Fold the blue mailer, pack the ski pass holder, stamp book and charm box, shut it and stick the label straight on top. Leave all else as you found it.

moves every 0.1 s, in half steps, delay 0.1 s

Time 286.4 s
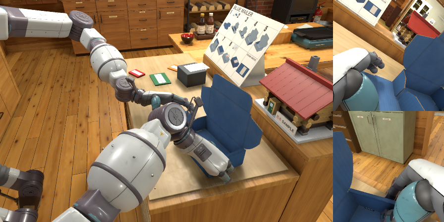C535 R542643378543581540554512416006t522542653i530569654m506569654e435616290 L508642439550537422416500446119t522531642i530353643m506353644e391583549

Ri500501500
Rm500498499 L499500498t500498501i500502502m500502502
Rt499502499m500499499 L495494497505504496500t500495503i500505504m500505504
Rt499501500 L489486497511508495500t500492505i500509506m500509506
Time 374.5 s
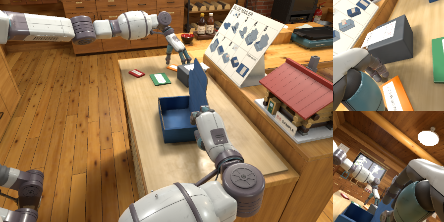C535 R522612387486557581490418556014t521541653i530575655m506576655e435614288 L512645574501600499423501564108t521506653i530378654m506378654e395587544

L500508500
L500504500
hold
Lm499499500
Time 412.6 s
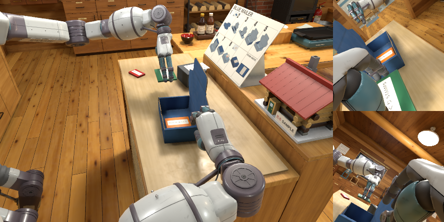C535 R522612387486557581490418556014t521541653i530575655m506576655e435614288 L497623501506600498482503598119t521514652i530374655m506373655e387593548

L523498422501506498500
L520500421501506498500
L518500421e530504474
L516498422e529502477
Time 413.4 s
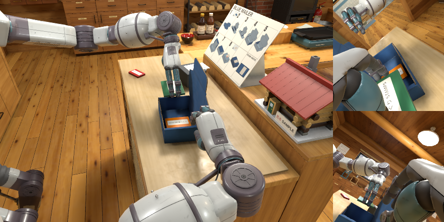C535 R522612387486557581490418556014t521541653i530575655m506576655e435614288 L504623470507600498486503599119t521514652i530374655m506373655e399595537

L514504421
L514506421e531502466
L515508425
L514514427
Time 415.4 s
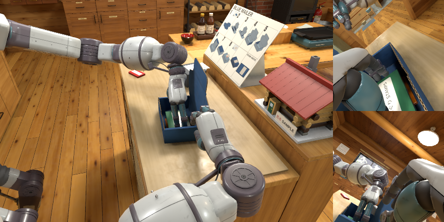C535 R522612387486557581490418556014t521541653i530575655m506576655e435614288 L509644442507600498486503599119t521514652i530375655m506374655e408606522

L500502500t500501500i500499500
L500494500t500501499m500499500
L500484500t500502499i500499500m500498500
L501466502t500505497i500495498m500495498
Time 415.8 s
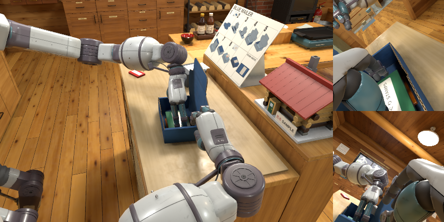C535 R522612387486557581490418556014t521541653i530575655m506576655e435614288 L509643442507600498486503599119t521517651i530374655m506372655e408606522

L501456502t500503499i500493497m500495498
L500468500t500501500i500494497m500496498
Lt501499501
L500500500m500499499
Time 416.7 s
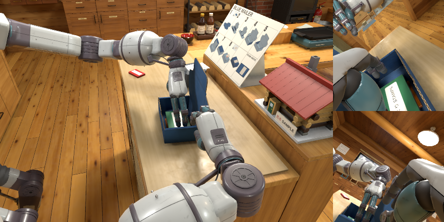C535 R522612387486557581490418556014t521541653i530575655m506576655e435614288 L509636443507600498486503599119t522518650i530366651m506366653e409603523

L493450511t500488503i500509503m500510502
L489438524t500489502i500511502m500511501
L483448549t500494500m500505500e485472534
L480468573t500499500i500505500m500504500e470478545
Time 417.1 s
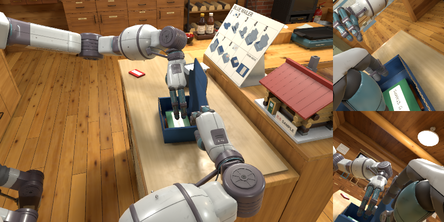C535 R522612387486557581490418556014t521541653i530575655m506576655e435614288 L507626446508600498486503599107t522504654i530378655m506377655e408598527

L479488590t500499500i500503500m500504500e460488548
L480494594t500497500m500502500e459492544
L478492592t499500500e459492544
L475494591501496502500t499500500i500501500m500501500e455492545
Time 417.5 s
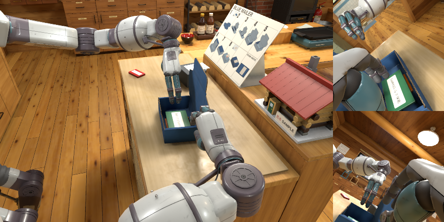C535 R522612387486557581490418556014t521541653i530575655m506576655e435614288 L503623462508600498486503599101t522503654i530381655m506381655e402596534

L471500592501490502500t500494501i500505501m500504500e447494547
L469498593499484502500t500499500i500499500m500501500e441494547
L465502592499480504500t500495500i500503500m500501500e437494546
L461504587499480504500t500503499i500498499m500499500e432494545
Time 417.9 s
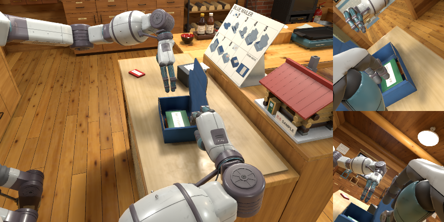C535 R522612387486557581490418556014t521541653i530575655m506576655e435614288 L496622483507600498478504597096t521500654i530383655m506383655e387595547

L458504584499480504500e430494546
L456508584499480504500e427494543
L454510583499480502500i500499500e424492539
L451510581501480502500e422488538
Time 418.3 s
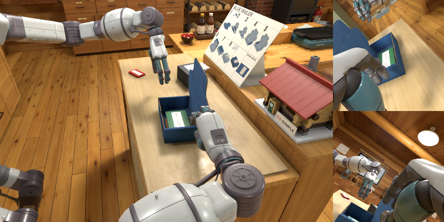C535 R522612387486557581490418556014t521541653i530575655m506576655e435614288 L488623501504600498463503593099t521502653i530382654m506382655e372593556

L449514580501478504500e421488536
L449512580499478504500e422486534
L451510581499480502500e424482531
L451510581499480502500e426480526
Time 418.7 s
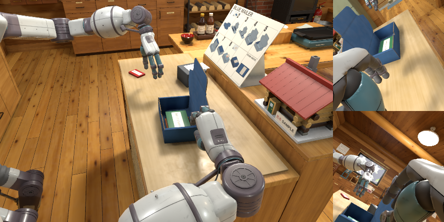C535 R522612387486557581490418556014t521541653i530575655m506576655e435614288 L478625516503600499451503587099t521502653i530382655m506382655e359591561

L452512583499480502500e428478524
L450514584499482502500e429476521
L449520582501484502500e430476519
L451518581501486502500e434474516
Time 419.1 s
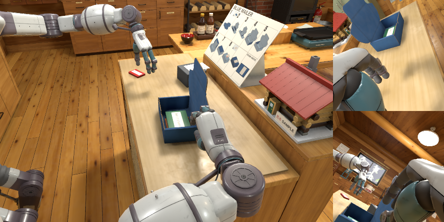C535 R522612387486557581490418556014t521541653i530575655m506576655e435614288 L468628533502600498439503579099t521502653i530382655m506382655e344587566

L455522578500486500500e439474512
L457530578500486500500
L467538564500488500500
L484542536
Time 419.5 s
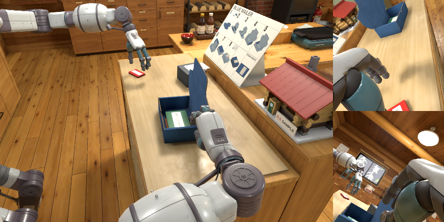C535 R522612387486557581490418556014t521541653i530575655m506576655e435614288 L458633550502600498431503573099t521502653i530382655m506382655e331582569

L496534514
hold
hold
L500500500
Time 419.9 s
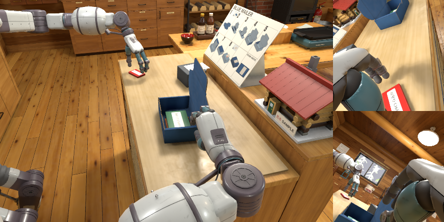C535 R522612387486557581490418556014t521541653i530575655m506576655e435614288 L456639555502600498429503571100t521502653i530382655m506382655e328582569

hold
L500506500
L500512500
L500522500502500501500
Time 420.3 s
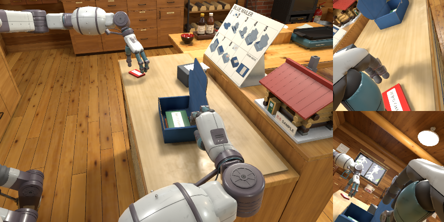C535 R522612387486557581490418556014t521541653i530575655m506576655e435614288 L456640555502600498429503571100t521502653i530382655m506382655e328583569

L498532501
L498534501
L498526501
L501512502
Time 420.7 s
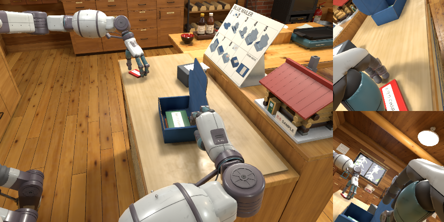C535 R522612387486557581490418556014t521541653i530575655m506576655e435614288 L456646555501600499429501571100t521502653i530382655m506382655e328585568

L500504500
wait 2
Lt500498500i500502500m500502500
Lt500494500i500505500m500505500
Lt500491500i500508500m500509500
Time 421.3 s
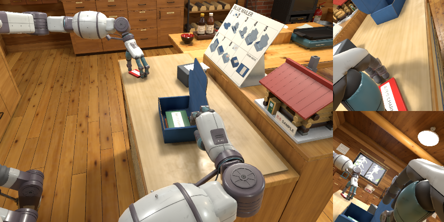C535 R522612387486557581490418556014t521541653i530575655m506576655e435614288 L456647555501600499429502571100t521502653i530382655m506382654e328585568

Lt500488500i500510500m500511500
Lt500487500i500511500m500512500
Lt500493501i500504500m500501500
Lt500487501i500506501m500502500
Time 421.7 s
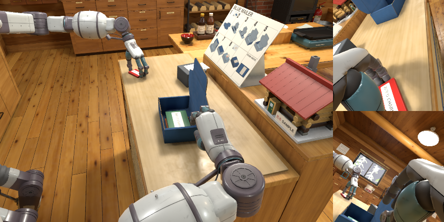C535 R522612387486557581490418556014t521541653i530575655m506576655e435614288 L456647555501600499429501571082t521495653i530393655m506393654e328585568

Lt501481500i500509500m500503500
hold
Li500510499m500505499
Lm500506499
Li500511500
L502502499
L502496499
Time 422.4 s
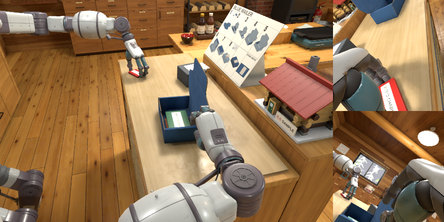C535 R522612387486557581490418556014t521541653i530575655m506576655e435614288 L456647555500600500429501571080t521493653i530393654m506392654e329585568

L502490499
L500482500
L501476498
L507472494
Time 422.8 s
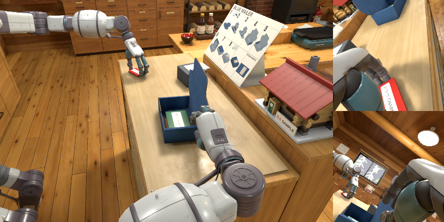C535 R522612387486557581490418556014t521541653i530575655m506576655e435614288 L456644555501600499429501571080t521493653i530393655m506392654e328584569

L509472489
L511474488
L508484491
hold
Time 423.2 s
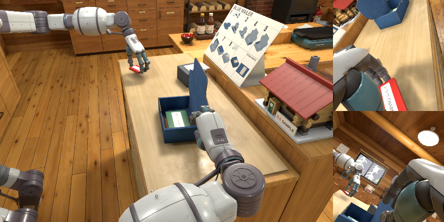C535 R522612387486557581490418556014t521541653i530575655m506576655e435614288 L458639553501600499429501571080t521493653i530393655m506392654e330583569

hold
hold
L507492483500504500500e511496501
L516482464500508500500
L529472443500512500500
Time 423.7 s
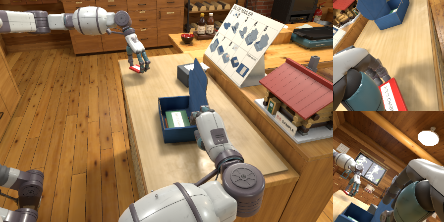C535 R522612387486557581490418556014t521541653i530575655m506576655e435614288 L459637551501600499431502572080t521493653i530393655m506392654e332583569

L536468431500514500500
L543466422502516499500
L547466421501516498500
L549472421499518498500
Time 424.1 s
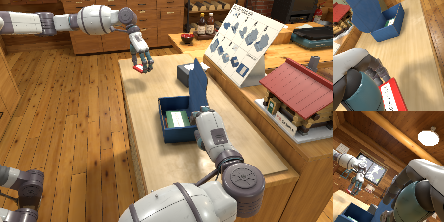C535 R522612387486557581490418556014t521541653i530575655m506576655e435614288 L465632538501600500437501578080t521493653i530393655m506392654e340586567

L548478423500518500500e573514480
L549480427502520499500
L552480430501524498500
L558484430499526498500
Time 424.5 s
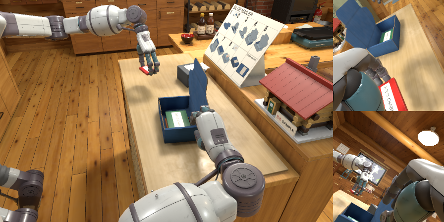C535 R522612387486557581490418556014t521541653i530575655m506576655e435614288 L475626522502600500448501586080t521493653i530393655m506392654e355590563

L563488431499524498500
L564492429501524498500
L559494426501524498500e587502457
L554494421501526498500e584498454
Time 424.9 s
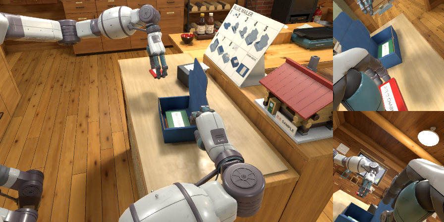C535 R522612387486557581490418556014t521541653i530575655m506576655e435614288 L488624508503600499465502594080t521493653i530393655m506392654e374593555

L549496421501526498500e578500454
L542496416501522498500e570502454
L531496416501516498500e558504457
L526494413e547504461
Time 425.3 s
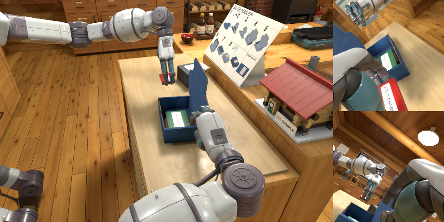C535 R522612387485557581490418556014t521541653i530575655m506576655e435615288 L499623491504600499482501598080t521493653i530393655m506392654e391593545

L522500412e539506463
L520504413500500500500e539508463
L519504411e539508461
L518506407e537510462
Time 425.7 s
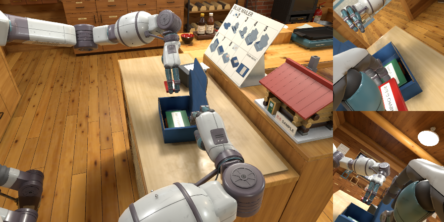C535 R522612387486557581490418556014t521541653i530575655m506576655e435614288 L504623473505600500486501599080t521493653i530393655m506392654e400594537

L516506406e534510461
L512510407e534512459
L513516411e531512457
L510540430
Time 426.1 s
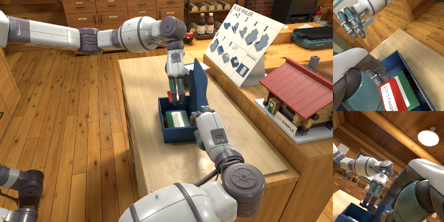C535 R522612387486557581490418556014t521541653i530575655m506576655e435614288 L507625451505600500486501599080t521493653i530393655m506392654e410597526

L507562454
L504564478
L502552491
L502532501
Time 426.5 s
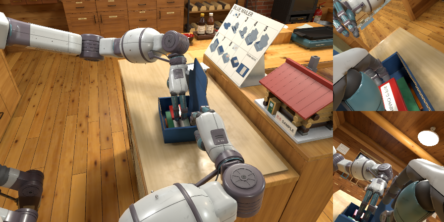C535 R522612387486557581490418556014t521541653i530575655m506576655e435614288 L509635442505600500486501599080t521493653i530393655m506392654e411601521

L501524502
L501518502
L501518502
L501512502
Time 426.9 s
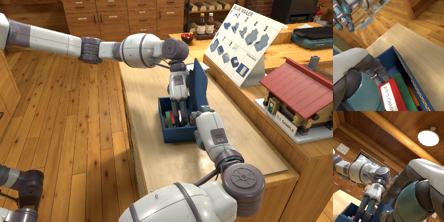C535 R522612387486557581490418556014t521541653i530575655m506576655e435614288 L509641442505600500486501599080t521493653i530393655m506392654e410604521

hold
hold
hold
Lt500491500i500505500m500502500
Lt499500500i500501500m500501500
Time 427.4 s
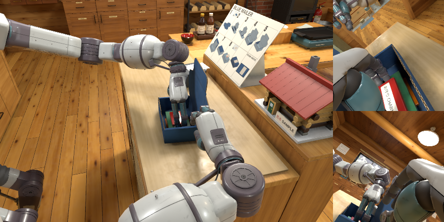C535 R522612387486557581490418556014t521541653i530575655m506576655e435614288 L509641442505600500486501599080t521493653i530393655m506392654e410605521

Lt500501500i500499500m500499500
Lt500501500
Li500499500m500499500
Lt500501500i500498500m500499500
Lt500505500i500494500m500495500
Lt500506500i500492500m500494500
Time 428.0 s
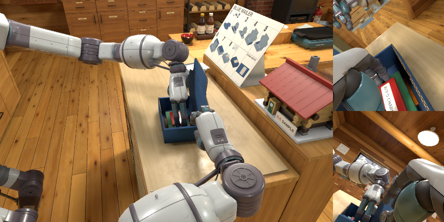C535 R522612387486557581490418556014t521541653i530575655m506576655e435614288 L509642442505600500486501599084t521495653i530391655m506390654e410605521

Lt500507500i500492500
Lt501505500i500495500
L498498501t501501500i499500500
L498490501t500499500i500501500
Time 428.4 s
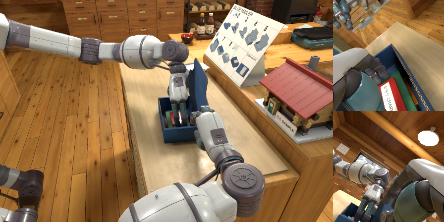C535 R522612387486557581490418556014t521541653i530575655m506576655e435614288 L509642442505600500486501599098t521502653i530382655m506385654e409605521

L500474500t500497500m500501500
L501456502t500491501i500505501m500503500e507476508
L499456502t500499500i500501500m500500501
L499474502i500501500m500499500
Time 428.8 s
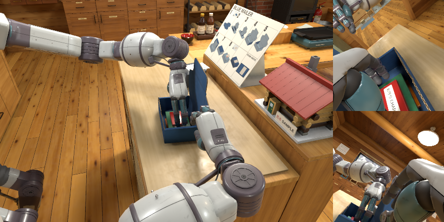C535 R522612387486557581490418556014t521541653i530575655m506576655e435614288 L509637443505600500486501599094t522499653i530384655m506386654e410603521

Lt500503499
hold
hold
R502500501500504506500t500497500i500503500m500503500 L498488499500492500500t500496500i500502500m500504500
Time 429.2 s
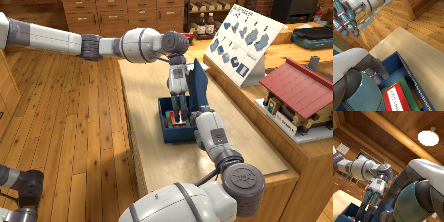C535 R522612387486557581490418556014t521541653i530575655m506576655e435614288 L509634443505600500486501599094t522499653i530385655m506385654e410601522

R505498503498508515500t500494500i500506500m500505500 L493474498500484500500t500493500i500506500m500507500
R507498504499512523500m500505500 L491460497500474500500t500490500i500509500m500510500
R512498505500516529500e486514494 L491452497501468502500t500489500i500510500m500511500
R512500505499518532500e480522498 L489446499499464502500t500489500i500511500m500511500
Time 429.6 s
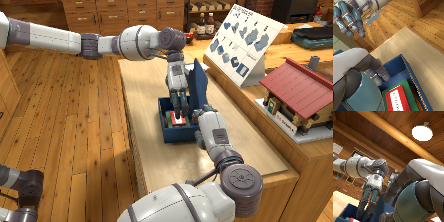C535 R523612388484556581501418557024t521536653i530580655m506580655e434614287 L508629442505600500475501597082t522493653i530391655m506391654e409600524

R512500505499520532500 L490446501499464502500t500488500i500511500m500511500
R512498505499520532500 L492446502500464500500t500490500i500511500m500511500
R510502505499518532500 L496446499500464500500t499491500i500511500m500511500
R511502507501518531500 L499446498498464501500t499491500i500511500m500511500
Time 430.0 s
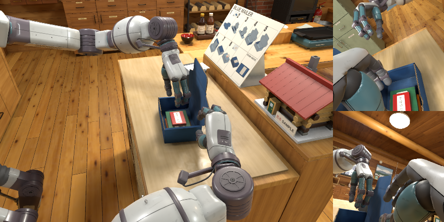C535 R525611389482553583527422556026t521535653i530581655m506581655e430617285 L506618443503600501451500587055t522480653i530404655m506405654e407596529

R511504507501520531500 L504448499498464499500t500491500i500511500m500510500e502474512
R511504507499520532500 L502446501498464499500t500491500i500506500m500505500
R509502508499518532500 L501444502498464499500t500501500m500501500
R509500508498518530500e492478473 L504442501497464497500t500496499i500506499m500503499
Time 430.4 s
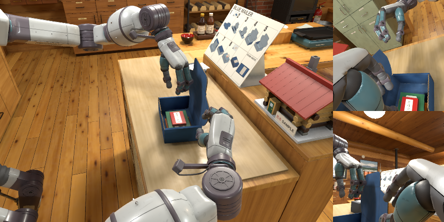C535 R528612391481549585554433551026t521535653i530581655m506581655e427615280 L506605442503600501427502569031t521468653i530417655m506417654e408590532

R511502507498520530500e493474471 L508444500497464497500t500499500i500502500m500501500
R511502507499520532500e496472472 L511444501497464497500t500496500
R509506508499518532500e496470474 L514448504498464499500t500500501i500500499
R509502510499518532500 L516452504498464499500t500493499i500504499m500503500
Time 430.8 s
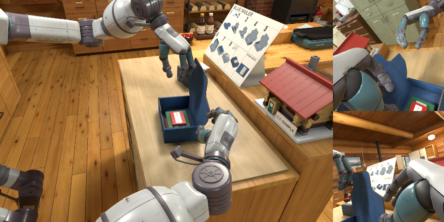C535 R530612392481545587572446544026t521535653i530581655m506581655e426611276 L507595443505600499413505550028t521467653i530420655m506419654e409586532

R510502512499518532500 L516456504497464497500t500499500i500499500m500501500
R508504512499520532500 L517462501497464497500t500499500
R507502510497520530500 L521466502499464498500m500499500
R507502510497518530500 L533468505501464498500m500499500
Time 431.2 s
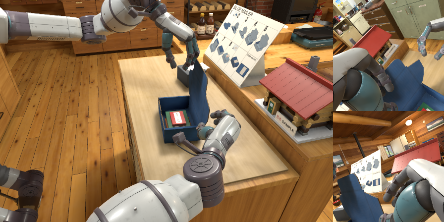C535 R532612395482541589587465534026t521535653i530581655m506581655e427603271 L511585443506600498403507525024t521464653i530420654m506420654e413582529

R510500512498518530500 L545474505501464498500
R508504514499518532500 L558488506501464498500e535474464
R506504513498518530500 L564500504501468498500e534478461
R505504509497514524500 L556508504501476498500e528488467
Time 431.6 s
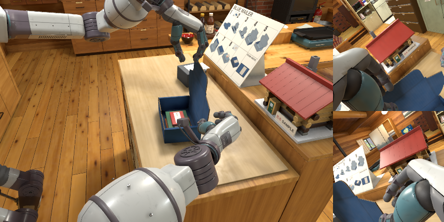C535 R534613398485538591597489521026t521535653i530581655m506581655e432588267 L521580445508600500400508496026t521465653i530419655m506419654e421576521

R504500505497510518500 L540508502501484498500
R502502501498506509500 L521508502502492499500
hold
L501500502
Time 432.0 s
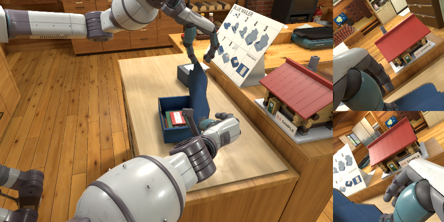C535 R534613399486537592599500515026t521535653i530581655m506581655e434581266 L529581445508600501401508486026t521465653i530419655m506419654e424575517

hold
hold
hold
L502510499
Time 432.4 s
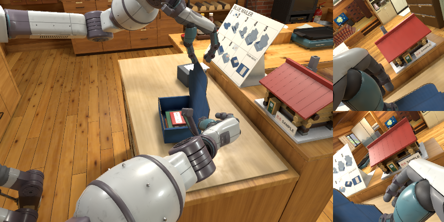C535 R534613399487537592599500514026t521535653i530581655m506581655e434581266 L529581445508600501401508486026t521465653i530419655m506419654e424575517

L500520500
L501532502
L499536502
L498534501
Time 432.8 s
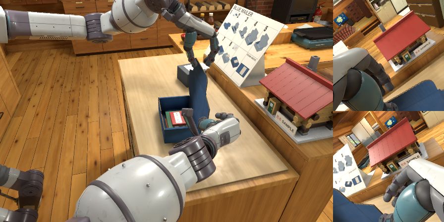C535 R534613399487537592599500514026t521535653i530581655m506581655e434581266 L529586446508600501401508486026t521465653i530419655m506419654e423577518

L498524501
L500514500
hold
L499500498
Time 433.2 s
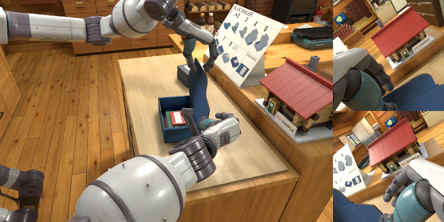C535 R534613399487537592599500514026t521535653i530581655m506581655e434581266 L529590446508600501401508486026t521465653i530419655m506419654e422581518

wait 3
Lt500497500i500503500m500503500
Lt500495500i500505500m500505500
Lm500505500
Lt500496500i500505500m500505500
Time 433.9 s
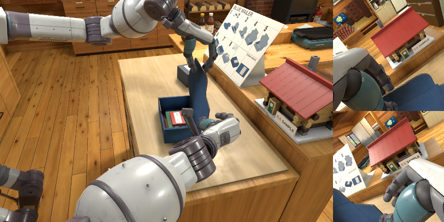C535 R534613399487537592599500514026t521535653i530581655m506581655e434581266 L529590446508600501401508486019t521462653i530422655m506422655e422581518

Lt500496500i500505500m500505500
Lt500496500i500505500m500505500
Lt500496500i500505500m500505500
Lt500496500i500505500m500505500
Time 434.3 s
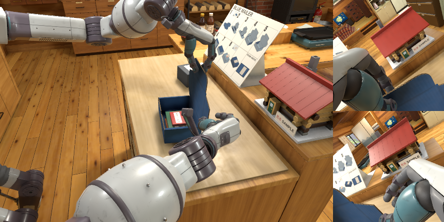C535 R534613399487537592599500514026t521535653i530581655m506581655e434581266 L529590446508600501401508486008t522457653i530429655m506429655e422581518

Lt500496500i500505500m500505500
Lt500496500i500506500m500505500
Lt500496500m500501500
Lt500497499i500502499m500501499
